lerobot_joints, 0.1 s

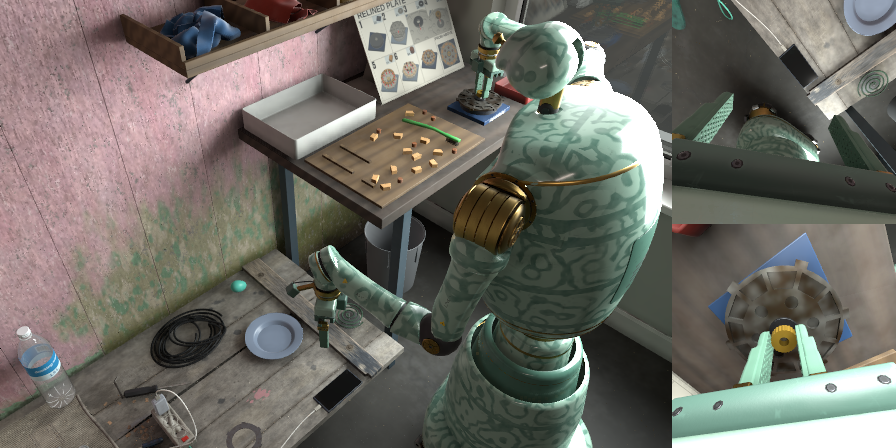R joints 81 78 -65 78 122 -112 153, 477 -578 885, 0 0 -100, -88 47 0, 27. L joints 14 6 4 102 54 -131 73, 422 292 630, 0 0 -100, 47 -88 0, 110. Torso joints 230. Base. Camera -139 991 1746, 46 -60 -66, -80 -61 0
{"right_j1.pos": 81.0, "right_j2.pos": 77.9, "right_j3.pos": -65.2, "right_j4.pos": 77.5, "right_j5.pos": 121.6, "right_j6.pos": -112.4, "right_j7.pos": 153.3, "right_grip.pos": 25, "left_j1.pos": 14.1, "left_j2.pos": 6.0, "left_j3.pos": 3.8, "left_j4.pos": 102.2, "left_j5.pos": 53.6, "left_j6.pos": -130.8, "left_j7.pos": 73.0, "left_grip.pos": 100, "t1.pos": 230.1, "forward.pos": 0.0, "left.pos": 0.0, "turn_left.pos": 0.0}

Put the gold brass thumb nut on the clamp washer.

{"right_j1.pos": 80.8, "right_j2.pos": 78.0, "right_j3.pos": -65.2, "right_j4.pos": 77.6, "right_j5.pos": 121.6, "right_j6.pos": -112.4, "right_j7.pos": 152.8, "right_grip.pos": 38, "left_j1.pos": 14.1, "left_j2.pos": 6.0, "left_j3.pos": 3.8, "left_j4.pos": 102.2, "left_j5.pos": 53.6, "left_j6.pos": -130.8, "left_j7.pos": 73.0, "left_grip.pos": 100, "t1.pos": 230.0, "forward.pos": 0.0, "left.pos": 0.1, "turn_left.pos": 0.0}
